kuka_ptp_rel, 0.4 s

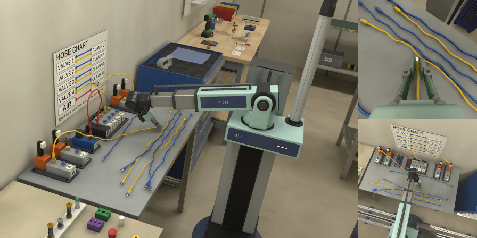R joints 84 77 90 96 -27 -111 -40, 3 -513 31, -48 49 -73, 72 69 0, 11. Torso joints 706. Base. Camera 1712 33 1020, -86 -22 -46, -30 94 12

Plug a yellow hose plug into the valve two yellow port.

PTP_REL {A1 2.33, A2 11.69, A3 -11.8, A4 -12.0, A5 8.91, A6 -0.75, A7 1.00}
GRIP(0.2)
